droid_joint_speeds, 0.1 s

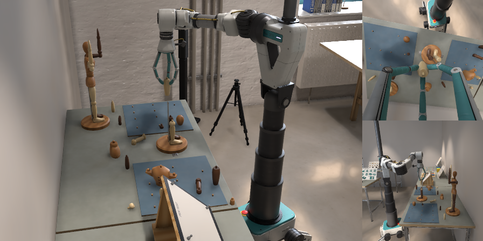R joints 71 70 -57 136 96 -104 14, 416 -290 297, 2 2 -100, 64 77 3, 26, tips 0 -17 199, 17 10 199, -18 10 199. Torso joints 495. Base. Camera 1297 1287 1050, -46 -76 -47, -85 52 0

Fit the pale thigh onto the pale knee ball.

[0.34, -0.51, -0.30, -0.13, 0.00, -0.02, 0.41, 0.94, 0.000, 0.000, 0.000, 0.000, 0.000, 0.000, 0.000, 0.000, 0.000, -0.001, 0.000, 0.000, 0.00]
